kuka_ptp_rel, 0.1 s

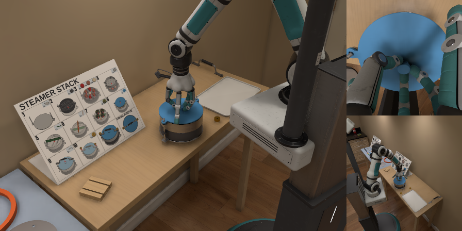R joints -33 21 125 2 35 147, 412 235 995, -2 1 -100, -43 -90 0, 17, tips 0 -17 146, 100 -32 140, 10 13 146, -10 13 147, -100 -32 140. Torso joints 774. Base. Camera -522 874 1763, 68 -44 -58, -55 -83 -2

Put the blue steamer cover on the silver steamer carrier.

PTP_REL {A1 0.10, A2 0.09, A3 0.03, A4 0.00, A5 -0.12, A6 -0.10}
GRIP(2.6)
